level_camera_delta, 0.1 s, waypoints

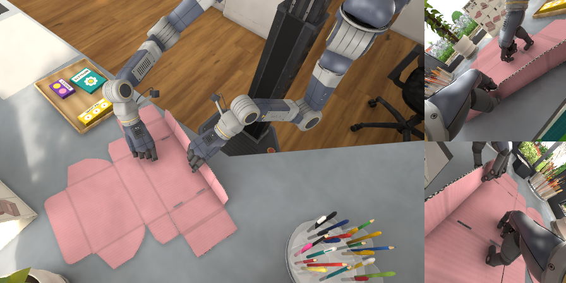R -134 804 424, 0 100 1, 56 1 -83, 28, tips 16 17 106, 16 77 107, 6 44 74, -10 40 66, -21 39 60. L 34 763 389, -12 99 -7, 83 14 54, 0, tips 17 -41 122, 22 -55 125, 8 -53 126, -13 -66 119, -28 -86 110. Base. Camera 1554, 10 86 51, 99 -11 0

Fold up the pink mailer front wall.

R500480500503500501503t500499499i498508505m500500500l500500500 L500501500500499500500t500480491i500502499m498513492r501500500l500499500 B500500500
